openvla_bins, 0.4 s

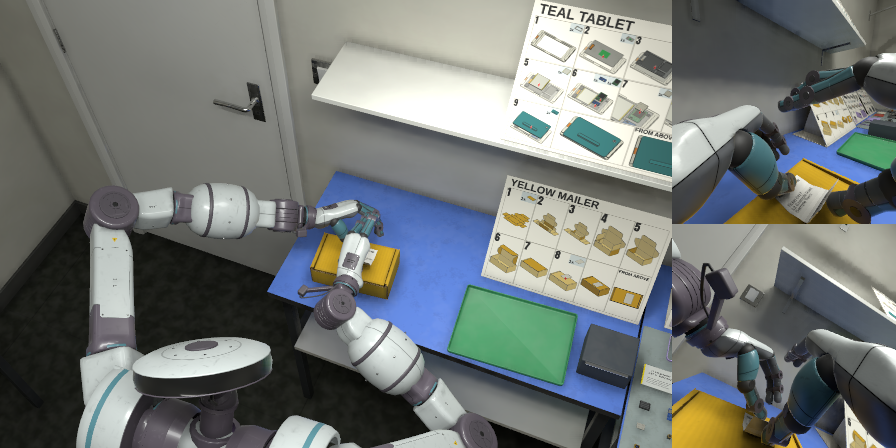R 72 48 1899, 30 -19 94, 25 -93 -27, 116, tips 22 -7 153, 30 128 154, 6 130 155. L 95 38 1971, 69 63 36, -68 74 -1, 33, tips 22 -31 153, 30 -85 154, 6 -85 155. Base. Camera 2487, -6 -61 -79

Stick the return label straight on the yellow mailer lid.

128 128 128 128 128 128 248 128 127 127 128 128 128 128 128 128 128 128 128 128 128 128 89 129 129 127 128 128 128 128 128 128 128 128 128
